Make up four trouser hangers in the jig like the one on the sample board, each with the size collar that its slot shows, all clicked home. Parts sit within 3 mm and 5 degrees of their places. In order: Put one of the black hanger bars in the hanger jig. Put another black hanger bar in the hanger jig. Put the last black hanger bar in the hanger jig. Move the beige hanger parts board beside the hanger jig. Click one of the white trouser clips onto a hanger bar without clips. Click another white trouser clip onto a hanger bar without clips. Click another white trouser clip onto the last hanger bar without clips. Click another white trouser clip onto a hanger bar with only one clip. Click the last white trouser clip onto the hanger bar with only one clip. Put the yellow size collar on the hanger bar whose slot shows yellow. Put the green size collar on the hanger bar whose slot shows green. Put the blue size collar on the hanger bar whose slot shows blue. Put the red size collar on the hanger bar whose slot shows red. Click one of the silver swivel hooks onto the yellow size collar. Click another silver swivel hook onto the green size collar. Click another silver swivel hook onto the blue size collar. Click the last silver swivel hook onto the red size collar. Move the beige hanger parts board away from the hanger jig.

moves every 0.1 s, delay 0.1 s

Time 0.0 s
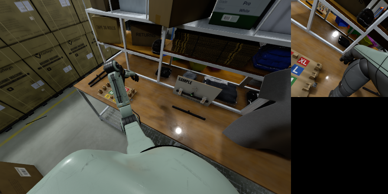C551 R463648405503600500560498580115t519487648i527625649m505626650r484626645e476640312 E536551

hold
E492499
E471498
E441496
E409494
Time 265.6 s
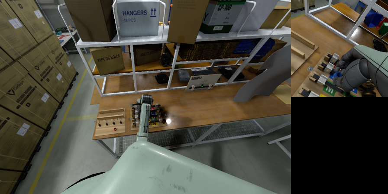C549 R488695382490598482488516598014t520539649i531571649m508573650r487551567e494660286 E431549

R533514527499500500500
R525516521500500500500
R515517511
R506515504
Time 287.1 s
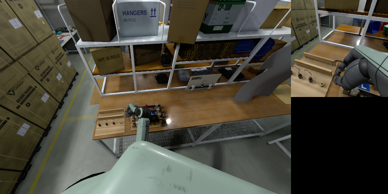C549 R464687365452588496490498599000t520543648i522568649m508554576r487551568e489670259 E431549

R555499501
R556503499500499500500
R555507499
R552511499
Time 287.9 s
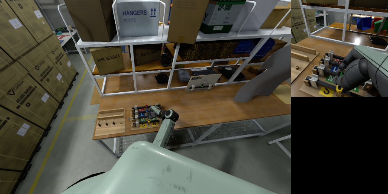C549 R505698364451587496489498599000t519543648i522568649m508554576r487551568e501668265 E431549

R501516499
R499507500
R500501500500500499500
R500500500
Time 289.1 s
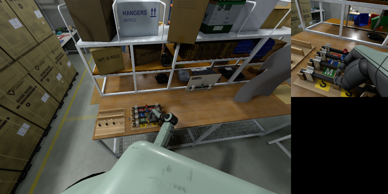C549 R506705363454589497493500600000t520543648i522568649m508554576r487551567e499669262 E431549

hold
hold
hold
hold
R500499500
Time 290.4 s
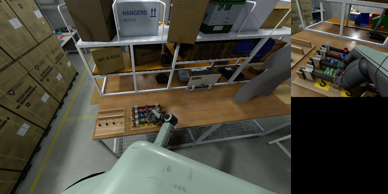C549 R506707363455589497492500600000t520543648i522568649m508554576r487552568e499669262 E431549

hold
hold
R500501499t501509498i501492498
R501500499t500503499i500498499
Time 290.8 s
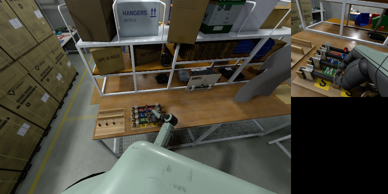C549 R506707363455589497492500600000t521543648i522568650m508554576r487552568e499669262 E431549

R501500499t500499500i500500499
R500500499i500500499
Rt500499500i500501500
Rt500499500
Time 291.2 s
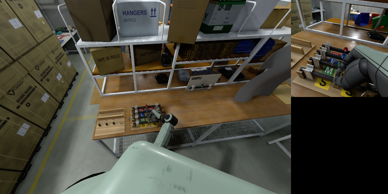C549 R506707363455589497492500600002t520541649i522570649m508554576r487552568e499669262 E431549

Rt501497500i500503500
Rt500493500i499508500m500499503r500499503
R503495500t500497500i499504500m500498503r500498504
R508486500t499495500i499505501m500499505r500498506
R513476502m500500504r500499506
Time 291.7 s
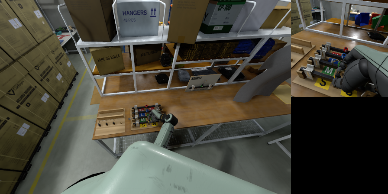C549 R507705362455589497492500600009t520536649i521576649m508552578r487550571e500669262 E431549

R517467503i499503500m500501509r500499506
R509461503r500499505
R488461501m499500506
R468468501500499500500m499500503r500500502
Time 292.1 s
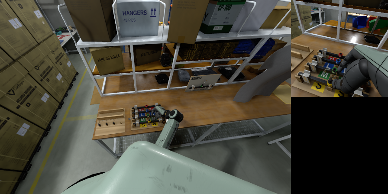C549 R511690363455589497493500600014t520533649i520580650m508552587r487549578e502667266 E431549

R455480501r500500501
R448491502500499501500
R446497502
R447500502
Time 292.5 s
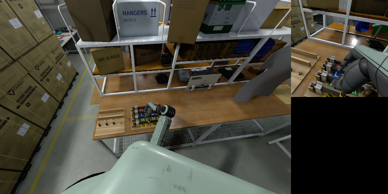C549 R491683364455589497492500600014t520533649i520580650m508552589r487548579e496669264 E431549

R447501501
R448503500500499502500
R449506500
R450509501
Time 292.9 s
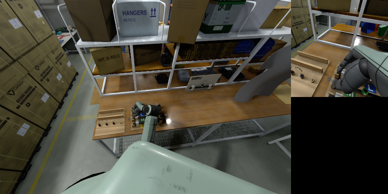C549 R468684365454589496491500600014t520533649i520580650m508552589r487548579e489670261 E431549

R451510500501500501500
R451512498
R450514498501500502500
R451520499
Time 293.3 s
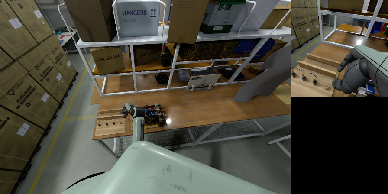C549 R445688365453588496490500600014t520533649i520580650m508552589r487548579e484671258 E431549

R455528500
R465535501
R482539500
R495536499
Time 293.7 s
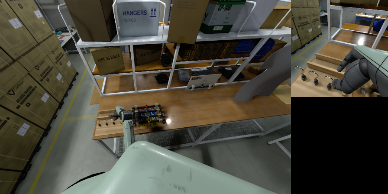C549 R427701365453588496490499599014t520533649i520580650m508552589r487548579e482671256 E431549

R501528499
R502517500
R502507500500500500500
R501502500
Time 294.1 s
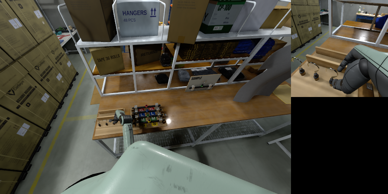C549 R427712365452588496490499600014t520533649i520580650m508552589r487548579e482671255 E431549

hold
R500500500
R496503499t500503500i500498500
R488511499t500505500i501496500
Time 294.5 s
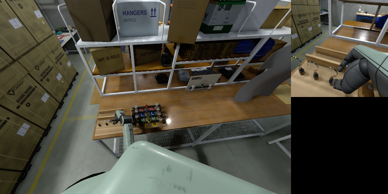C549 R426713365452588496490499599014t520533649i520580650m508552589r487548579e482671255 E431549

R485517499
R489519499t500504500i500496500
R495516499t500504500i500496500
R499508499
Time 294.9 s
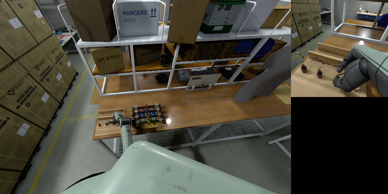C549 R422720364452588495490500599006t520539649i521575650m508552589r487548579e481671255 E431549

Rt499504500i500496500
Rt499499500i500496500
Ri500496500
Rt500498500i501496500
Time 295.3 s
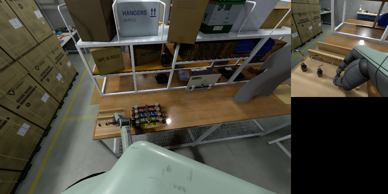C549 R422721364452588496490499599003t519539649i521570650m508552589r487548579e481671255 E431549

Ri500496500
Ri500496500
Ri500495500
Rt501505499i501497499
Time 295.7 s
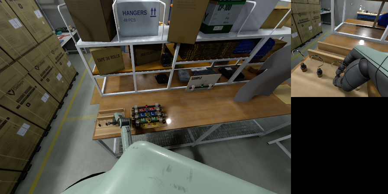C549 R422721364452588496490499599003t519538649i522566651m508552589r487548579e481671255 E431549

Rt501511497i501494497m500500497r500500497
R499500499t501514496i501491496m501500496r500500496
Rt501512497i501490496
R500494499i502489496m500500496r500500497
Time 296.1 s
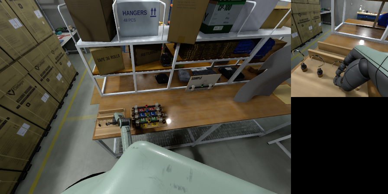C549 R422721364452588496490499599000t519541648i522566650m508552586r487549576e481671255 E431549

R501485500m500500496r500500497
R501474501t502511497m500500496r500500497
R500463501i502488496m500500496r500501497
R500456500t502512497m500500496r500501497
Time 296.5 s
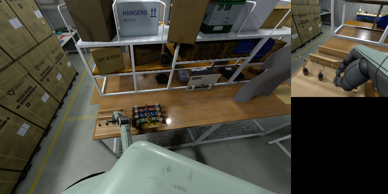C549 R422710364452588496490499600000t519541648i522566650m508553581r487549572e481671255 E431549

R501451499r500501497
R511455501m500501497r500501497
R529468505
R542480507
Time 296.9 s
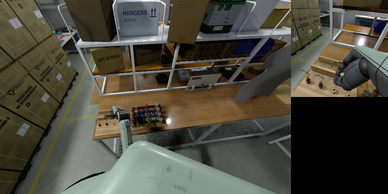C549 R428691365452588497490499600000t519541649i522566650m508553577r487550568e482671258 E431549

R548486508t503512496m500501499r500502499
R549489509
R549492509
R550496509
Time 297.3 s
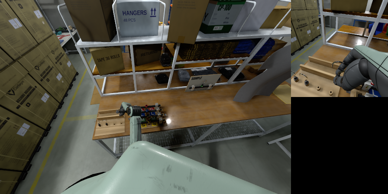C549 R450686369452588496490499600000t519541648i522566650m508554576r487552567e486670262 E431549

R551499510
R551500510
R549501509
R547503508
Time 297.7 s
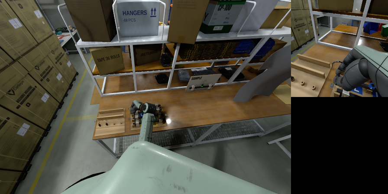C549 R472686372452587496490499599000t519541648i522566650m508554576r487552567e492668267 E431549

R547505508
R548508508
R547512509
R542517508
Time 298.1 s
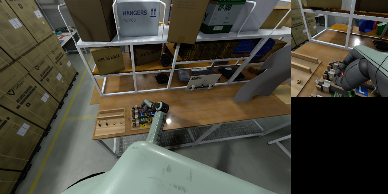C549 R493690376452587496490499599000t519541648i522566650m508554576r487552567e500665273 E431549

R533523507
R522525505500500499500
R510522501
R503514499
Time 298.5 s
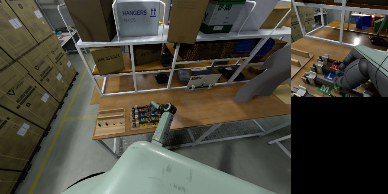C549 R504700378452587495489500599000t519541648i522566650m508554576r487552567e504663276 E431549

hold
R500501500
R500500500
hold
R500501499500502499500
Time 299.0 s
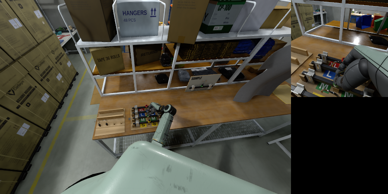C549 R504701378452588496490499599000t519541648i522566650m508554576r487552567e504664275 E431549

R499503498501507499500
R498506497501508499500
R498508498
R499507500
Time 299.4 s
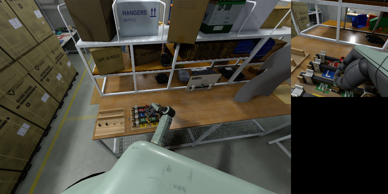C549 R504703377453588500498499600000t519541648i522566650m508554576r487552567e502666271 E431549

hold
hold
hold
hold
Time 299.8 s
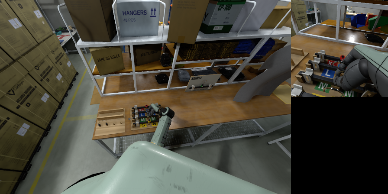C549 R504705377453588500498499600000t519541648i522566650m508555576r487552567e501666271 E431549

R500500499
hold
R500501500
hold
